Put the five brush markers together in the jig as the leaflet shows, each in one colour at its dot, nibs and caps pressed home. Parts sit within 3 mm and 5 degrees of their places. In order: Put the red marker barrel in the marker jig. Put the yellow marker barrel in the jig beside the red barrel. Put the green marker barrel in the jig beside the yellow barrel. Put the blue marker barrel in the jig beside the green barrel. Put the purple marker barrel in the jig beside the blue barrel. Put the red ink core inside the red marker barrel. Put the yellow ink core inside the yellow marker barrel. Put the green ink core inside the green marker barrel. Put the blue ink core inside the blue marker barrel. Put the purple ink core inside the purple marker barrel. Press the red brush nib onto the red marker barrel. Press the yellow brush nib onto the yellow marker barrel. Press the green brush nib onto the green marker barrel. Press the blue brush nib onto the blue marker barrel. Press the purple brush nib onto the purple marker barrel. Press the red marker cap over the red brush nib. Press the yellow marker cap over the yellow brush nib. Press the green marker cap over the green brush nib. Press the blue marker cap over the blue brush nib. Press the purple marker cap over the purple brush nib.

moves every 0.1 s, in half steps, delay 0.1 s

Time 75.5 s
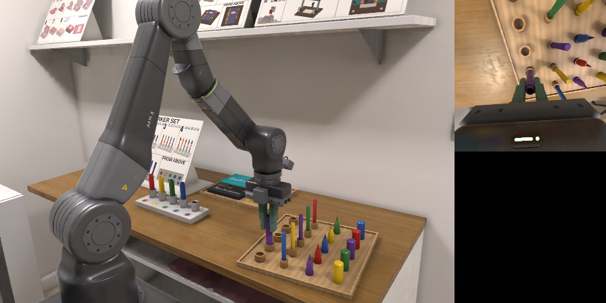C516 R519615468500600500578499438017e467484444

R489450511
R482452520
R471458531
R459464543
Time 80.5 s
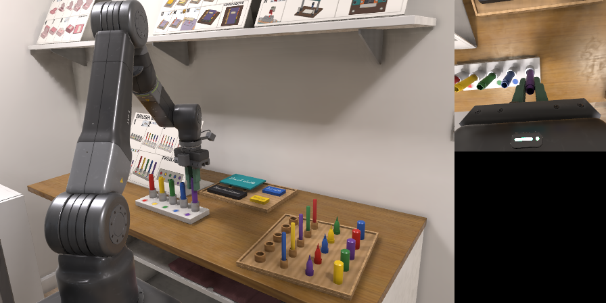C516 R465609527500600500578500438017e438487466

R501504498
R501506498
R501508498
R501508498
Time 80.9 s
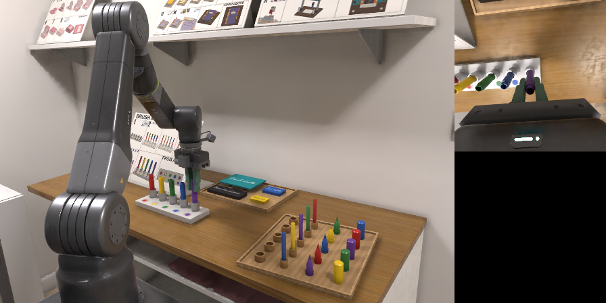C516 R465610527500600499578500438017e438487467

R501508498
R501508498
R501510496
R501510496
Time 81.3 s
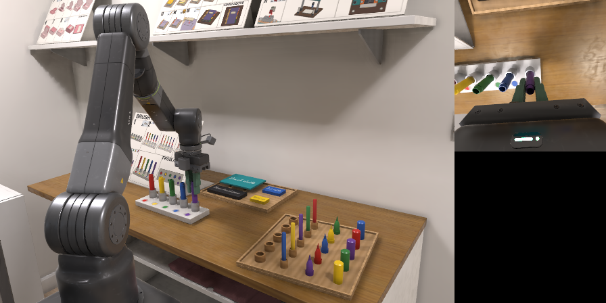C516 R465612527500600499578500438017e438488468

R501508496
R501506496
R501506496
R501504496
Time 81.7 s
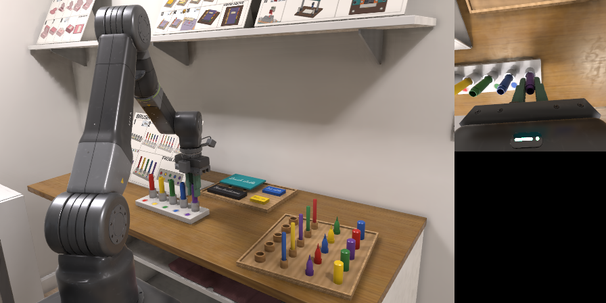C516 R465614527499600500578500438017e438489469

R501504496
R501504496
R501504498
R501502498
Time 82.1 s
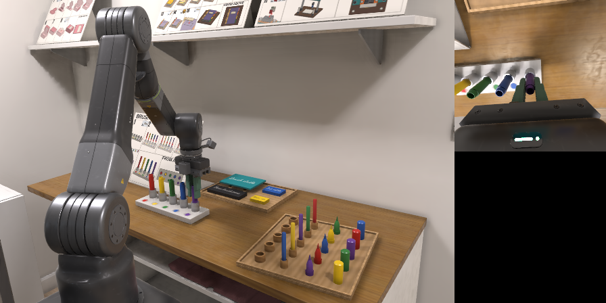C516 R465615527499600500578500438017e439489470

R501504498
hold
hold
R501498498
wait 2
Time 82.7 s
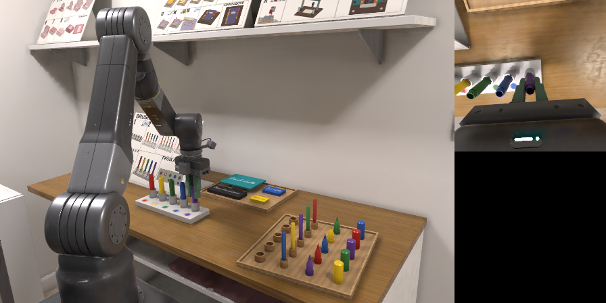C516 R465615527500600500578500438017e438490470

hold
R501500498500500500516
hold
hold
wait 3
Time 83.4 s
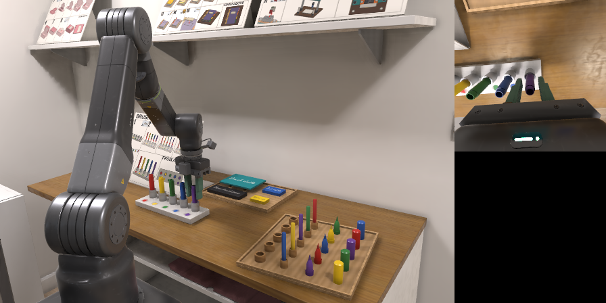C516 R465616527500600499578500438033e439490470

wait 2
R499490496
R499482496
R499468496
R501454498
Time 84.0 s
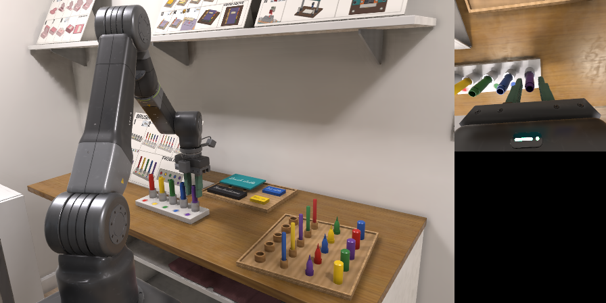C516 R465613527500600499578500438033e438489469

R501444496
R505442497
R514448493
R526456488
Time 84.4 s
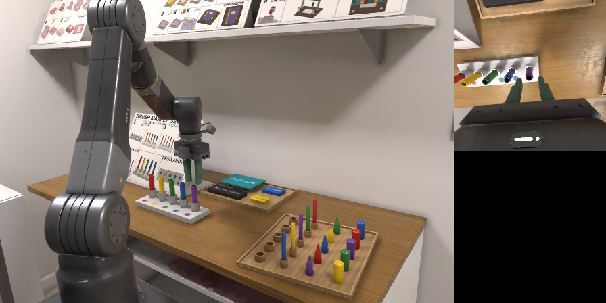C516 R466601527500600500578500438033e437485462

R540464484
R556470478501500498495
R572476472
R584482467500500500500
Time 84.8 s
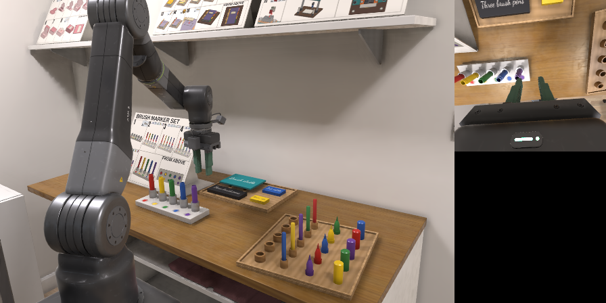C516 R476594523500600500578500438031e440482457

R594490465
R601494463
R603494464
R601494463
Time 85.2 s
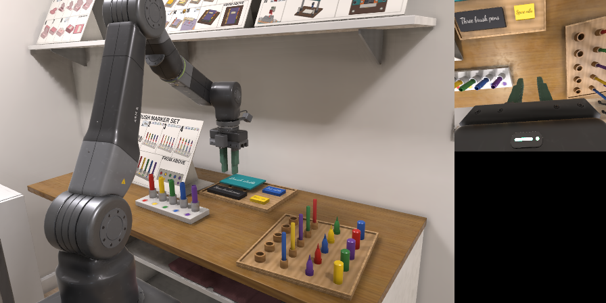C516 R498592516499600500578500438028e449483455

R599500463
R601502463
R602500461
R602498459
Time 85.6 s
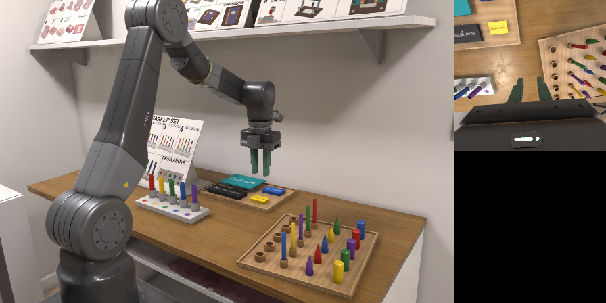C516 R520592508499600500579500438028e460486455

R599500463
R596506466
R586514467
R572520470
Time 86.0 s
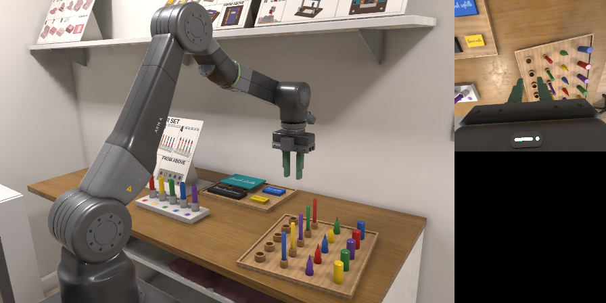C516 R542593500499600500578500438028e472491455

R554526477
R539532486
R523538492
R510542494
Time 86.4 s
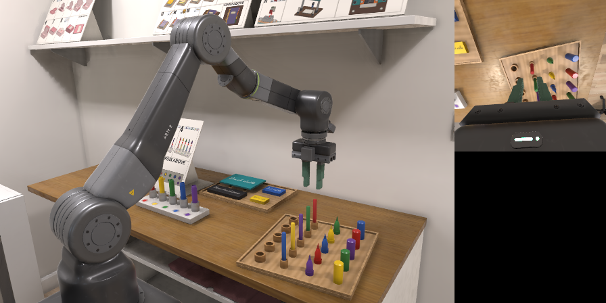C516 R554600496499600500578500438028e482497456

R503544497
R501544498
R500534500
R498522501
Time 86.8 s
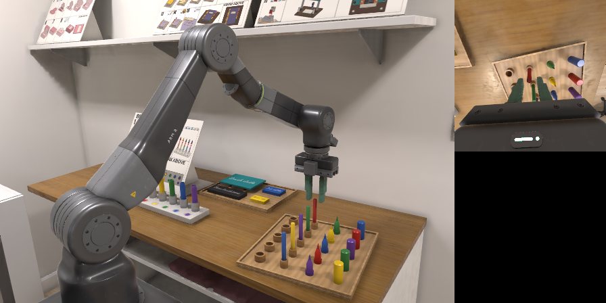C516 R555610496500600500578500438028e486501458

R498510501
R498502499
hold
hold
hold
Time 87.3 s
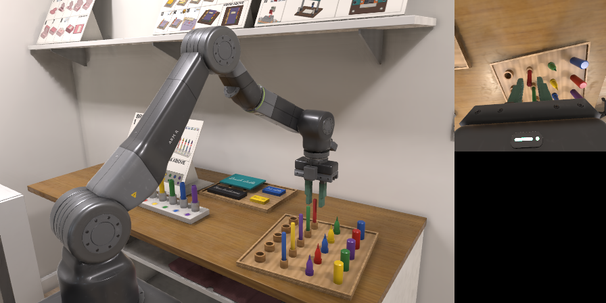C516 R555612496500600500578500438028e487502459

hold
R498498501
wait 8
R496498499500500500495
R496498501
hold
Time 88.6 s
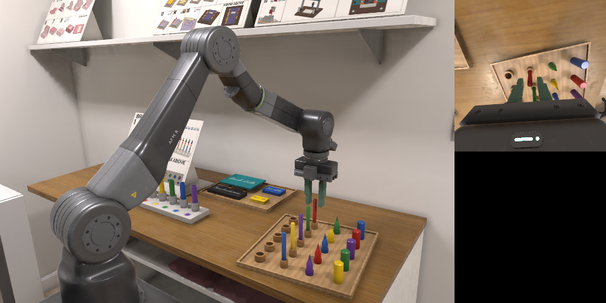C516 R555612496500600500578500438028e486502459

hold
hold
R498498499500500500495
hold
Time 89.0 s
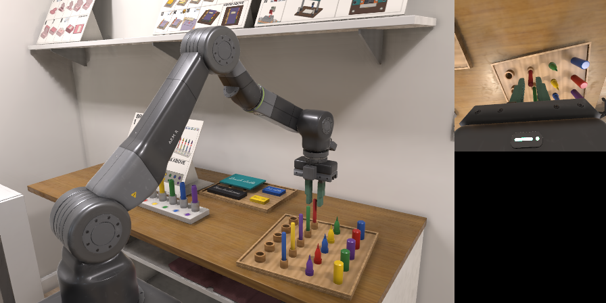C516 R555612496500600500578500438018e486502459

R498498499500500500495
hold
R499498498500500500496
hold
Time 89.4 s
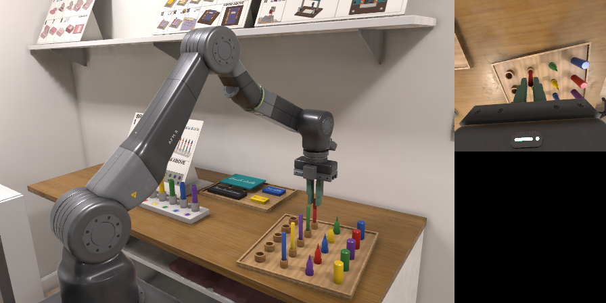C516 R555612496500600500578500438010e486502459

R498498499500500500497
hold
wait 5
R499490498
R497480497
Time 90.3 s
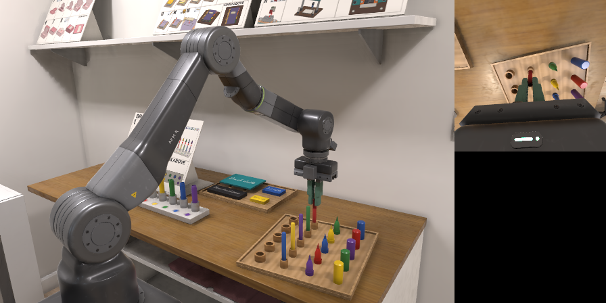C516 R555612496499600499578500438009e486503459

R496466499
R496452499
R489438501
R480430505
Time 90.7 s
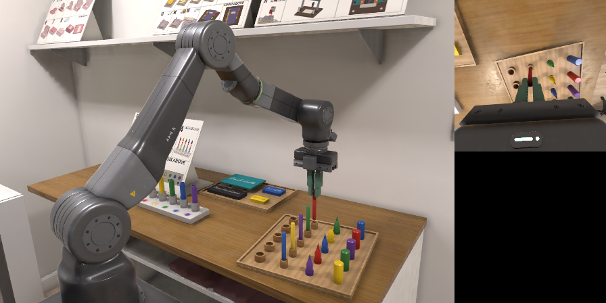C516 R554603496500600500578500438009e484500457

R470430512
R460434518
R448440525
R438446531
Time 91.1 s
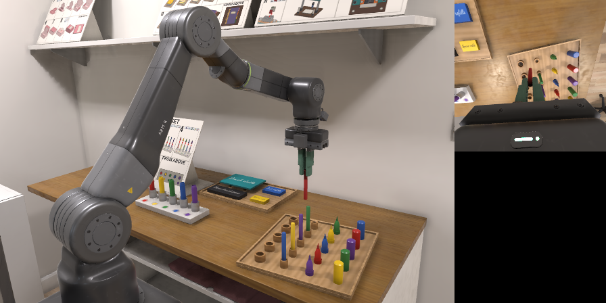C516 R547588499500600500578500438009e477493454

R425456538
R416466542
R409474544
R405480545
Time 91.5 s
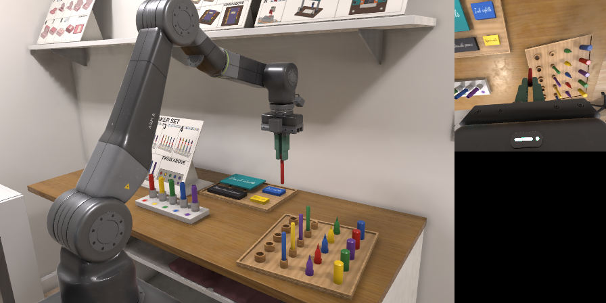C516 R530580508500600499578500438009e465487453

R403488546
R400496547
R400498547
R401498546
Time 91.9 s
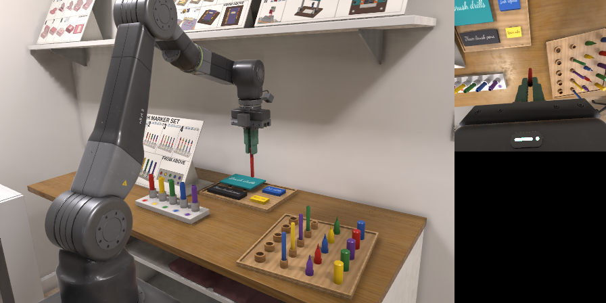C516 R509578519500600499578500438009e454484454

R401498546
R403498546
R401496546
R401496546
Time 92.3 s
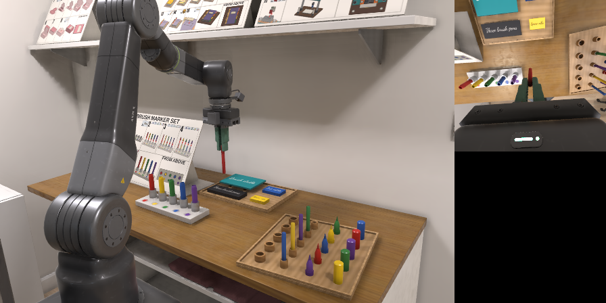C516 R487578529500600499578499438009e445482456

R401496546
R401498544
R401500546
R400500547
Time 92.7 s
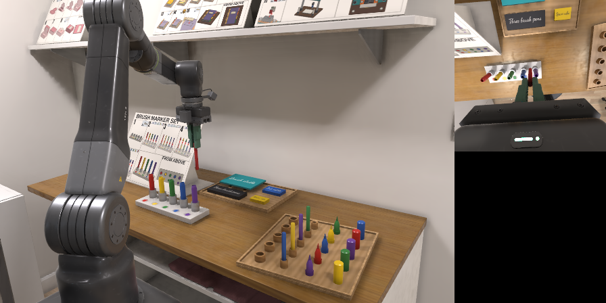C516 R465577540500600499578499438009e437483459

R404500549
R407500545
R410502542
R413502537
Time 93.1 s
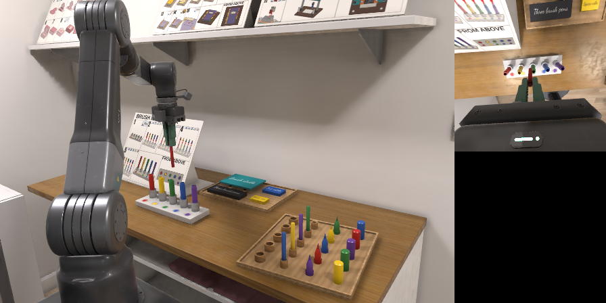C516 R443578551500600499578499438009e428486465

R423506531
R436508528
R453514520
R467518514
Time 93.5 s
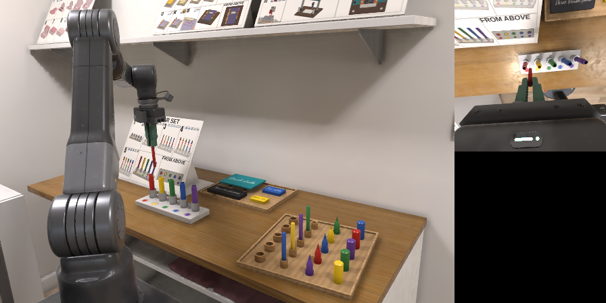C516 R427580558500600499578499438009e421490471

R482518505
R491514502
R499508498
hold
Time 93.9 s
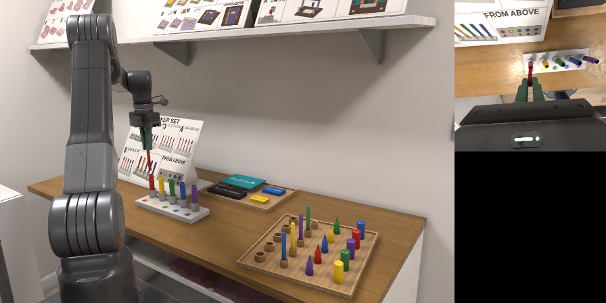C516 R424584560500600499578500438009e419492473

hold
R499498498
hold
hold
R501498496
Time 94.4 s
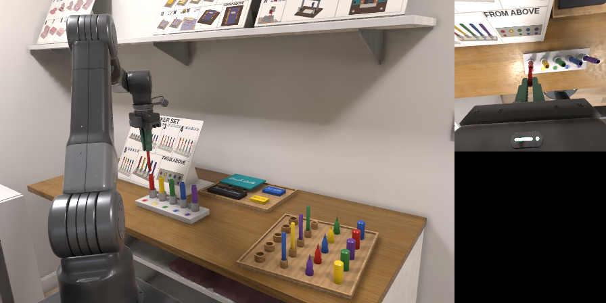C516 R424584560500600499578500438009e419492474

R502498494
hold
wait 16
R502502499
R502506499
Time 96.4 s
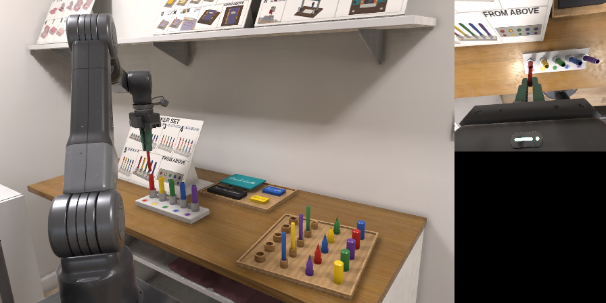C516 R424584559500600499578500438009e419492473

R503508497
R501508496
R501506498
R501502498
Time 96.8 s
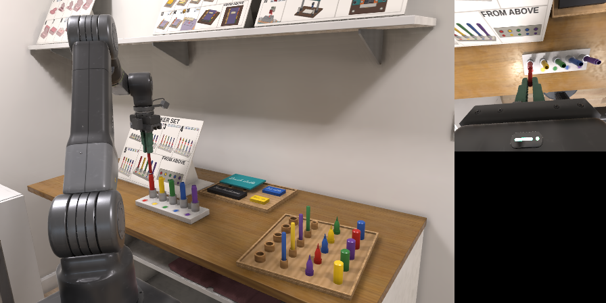C516 R424586559500600499578500438009e419492474

R501500496
hold
hold
hold
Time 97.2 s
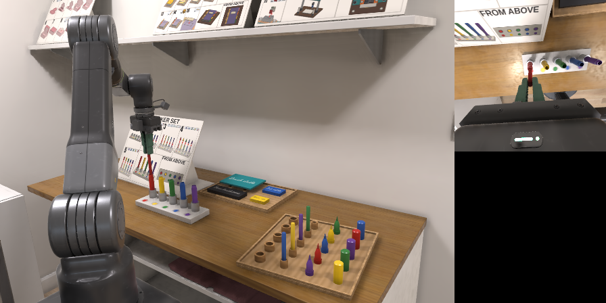C516 R424587560500600499578500438009e419493474

R501498498
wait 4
R501500498
hold
R501502498
R499502498
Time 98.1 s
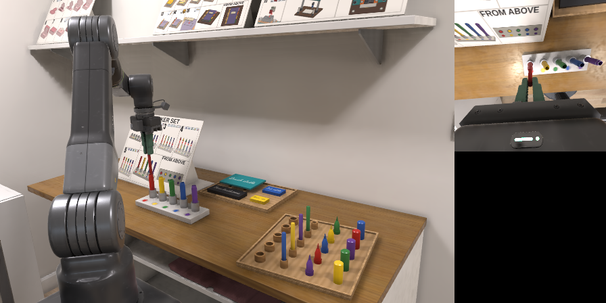C516 R424587560500600499578500438009e419493475

R499502496
R501502496
R501504496
R501508498
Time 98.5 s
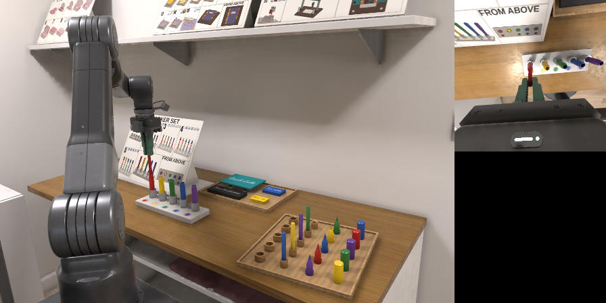C516 R424588560500600499578500438009e419493475

R499508498
R499508496
R501508496
R501508496
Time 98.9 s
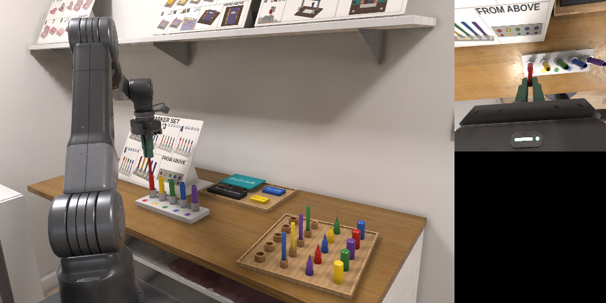C516 R424590559500600499578500438009e419494475

R501508498
R499508498
R499510496
R501510496
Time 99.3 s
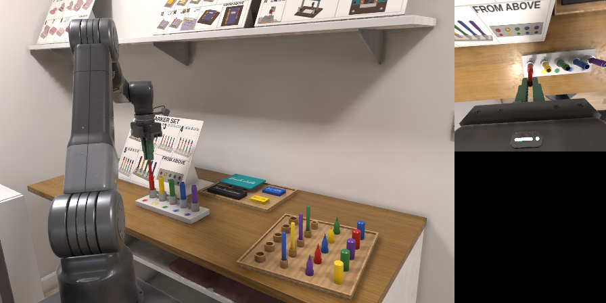C516 R424593559500600499578500438009e419494476

R501508498
R501508498
R501508498
R501508498
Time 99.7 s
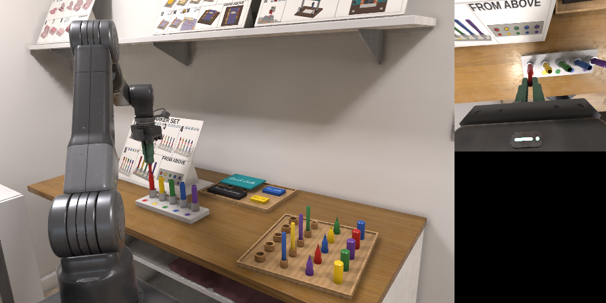C516 R424595559500600499578500438009e419495477

R501510498
R499510498
R499508498
R501508498
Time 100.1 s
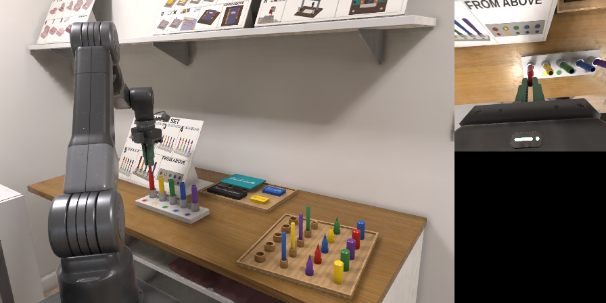C516 R424597560500600499578500438009e419496478

R501508498
R501508496
R501508496
R501508498
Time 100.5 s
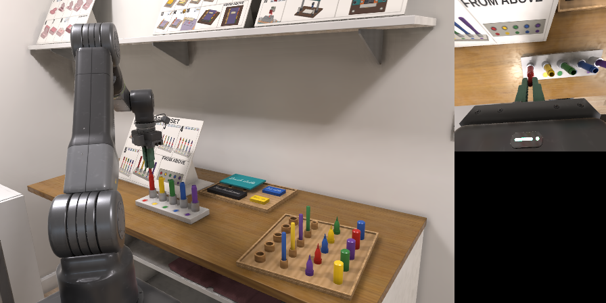C516 R424600560500600499578500438009e418496479

R501508498
R501508496
R501508496
R501508498
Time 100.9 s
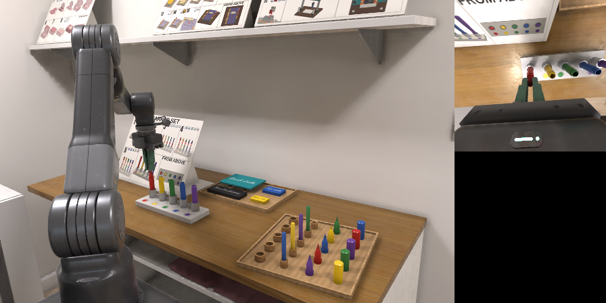C516 R424602560500600499578500438009e418497480

R501508498
R501508498
R501506496
R501504496
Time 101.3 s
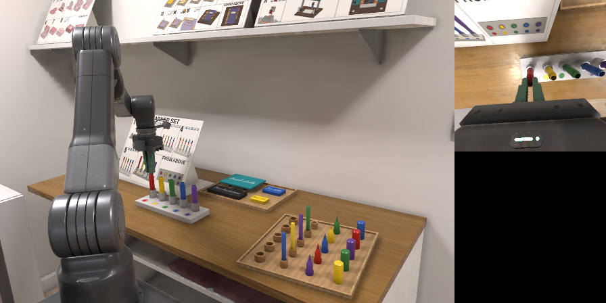C516 R424604560500600499578500438009e418498481

R501502498
R501502498
hold
hold
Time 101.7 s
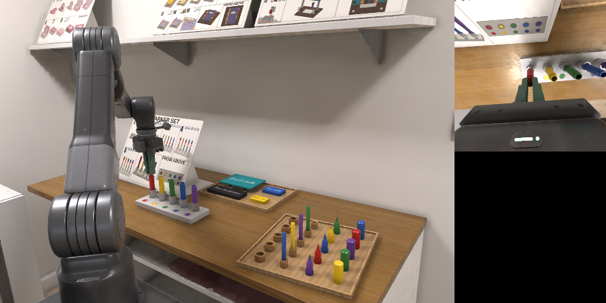C516 R424605560500600499578500438009e418498481

hold
R501498498501500498519
hold
hold
hold
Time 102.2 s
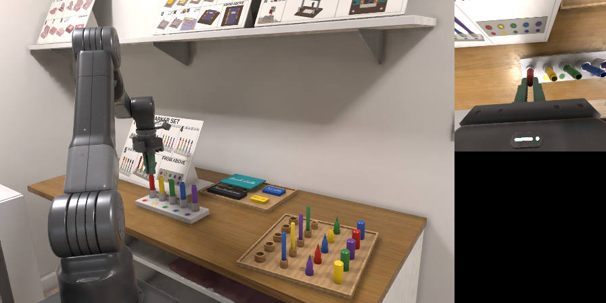C516 R424605560500600499578499438022e418499481

hold
hold
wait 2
R499488496
R499478496
